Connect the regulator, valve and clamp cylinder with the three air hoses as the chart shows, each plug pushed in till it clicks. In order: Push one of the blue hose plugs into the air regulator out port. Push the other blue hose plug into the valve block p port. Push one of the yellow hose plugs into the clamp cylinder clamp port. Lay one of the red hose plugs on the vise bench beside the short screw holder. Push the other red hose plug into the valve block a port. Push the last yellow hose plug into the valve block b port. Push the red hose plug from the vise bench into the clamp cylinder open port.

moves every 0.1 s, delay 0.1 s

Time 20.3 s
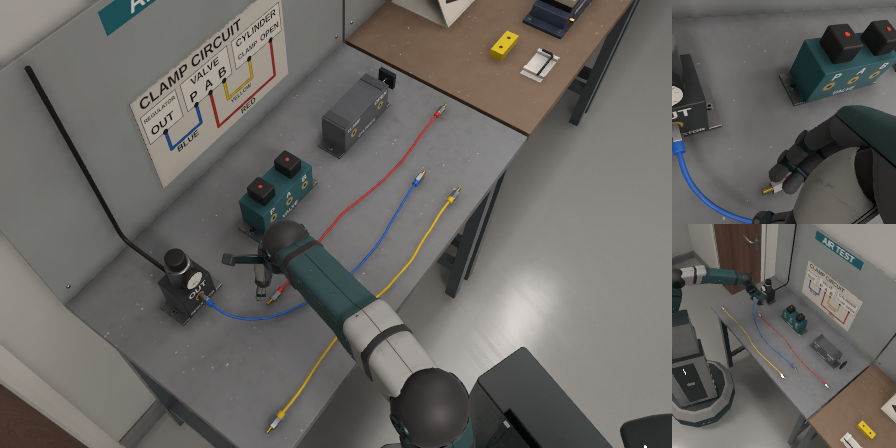C558 R469780393477591466497535594027t515526624i521568626m504568625e535704313

hold
R501500500
R501500500500500500500
hold
B497500503
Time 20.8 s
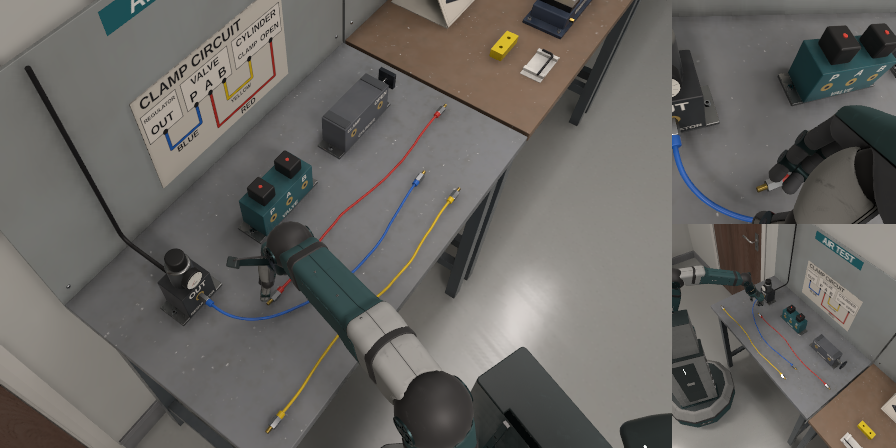C558 R469780393477591466497534594027t515526624i521568626m504568625e535704313

B490500510
R500500501 B480500520
B469499530
R500500500 B460499540
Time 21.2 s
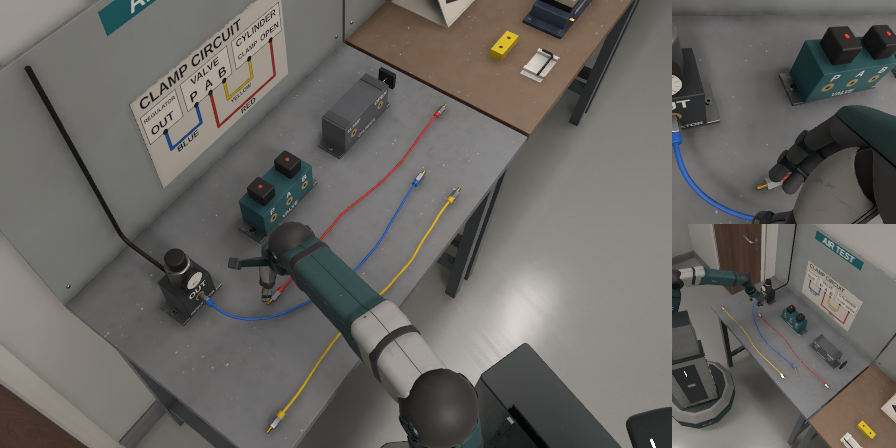C558 R471780393479591465493534594027t515526624i521568626m504568625e541704316

B451498549
B444497556
R500500500 B437496561
B433496564
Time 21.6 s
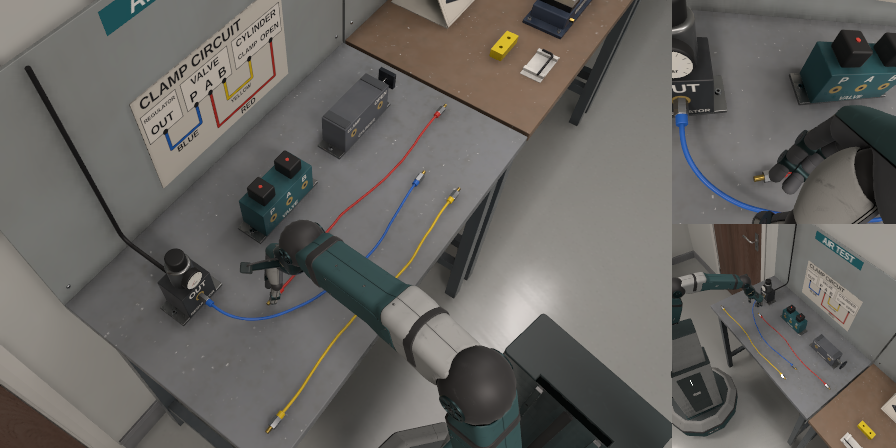C558 R474780391483591463481534592027t515526624i521568626m504568625e552704323

B430496567
B428495569
B428495570
B430496567
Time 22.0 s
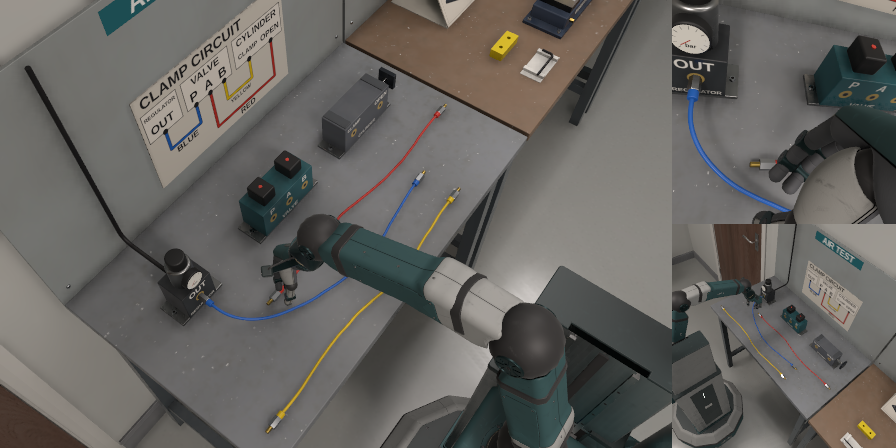C558 R481780391492591460462534586027t515526624i521568626m504568625e574704343

B434496563
B438496560
B445497554
B453498544
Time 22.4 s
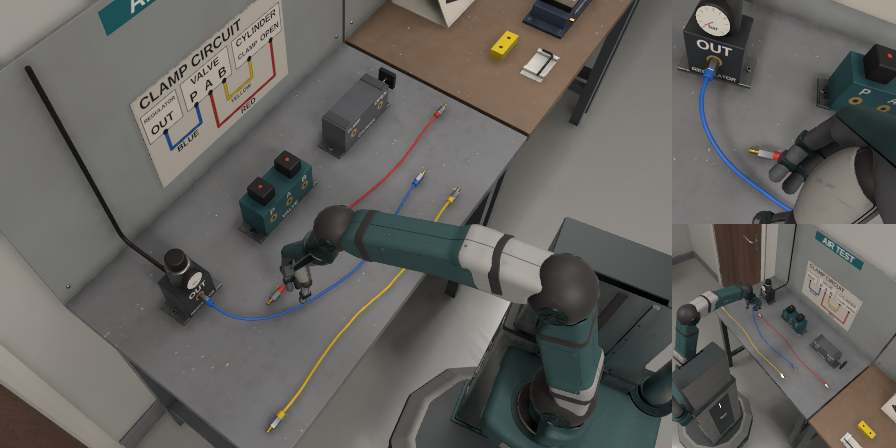C558 R486780392498591459448534578027t515526624i521568626m504568625e584704357

B461498536
B470499528
R500500500 B481499518
R500500500 B491499507
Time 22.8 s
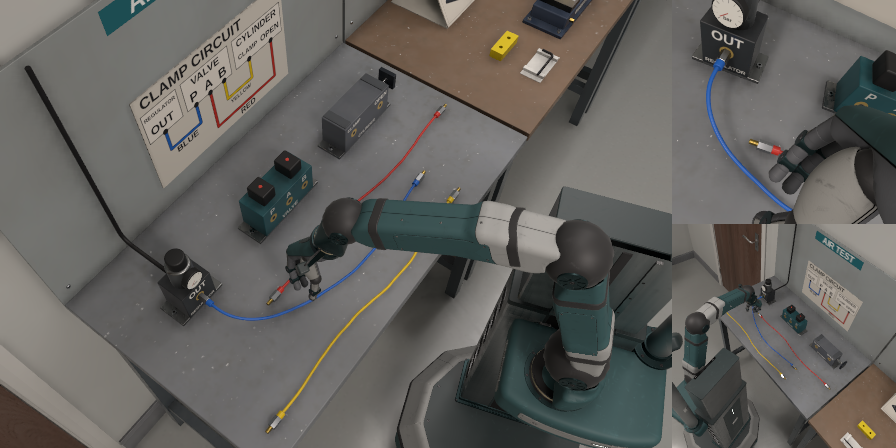C558 R490780394503591459439534572027t515526624i521568626m504568625e591704371

B492499497
B483500485
B468500473
R500500503 B455501461
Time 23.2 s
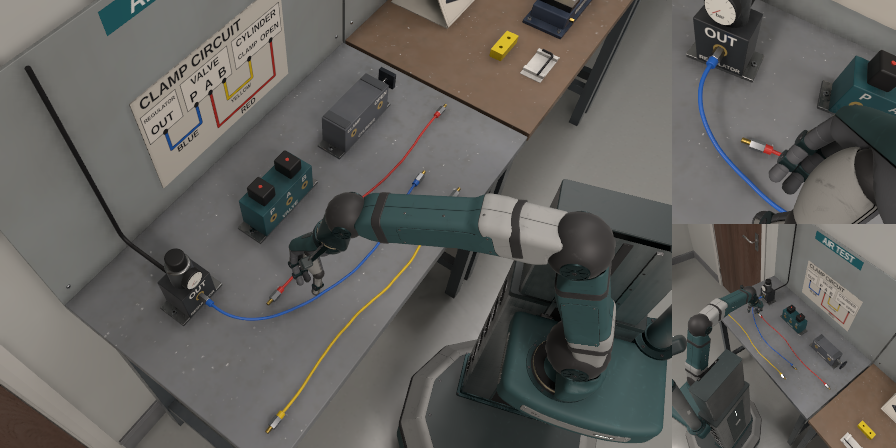C558 R491780398503591459440534572027t515526624i521568626m504568625e592704375

R500500502 B445502452
B439503445
R501499501 B436503444
B436503445
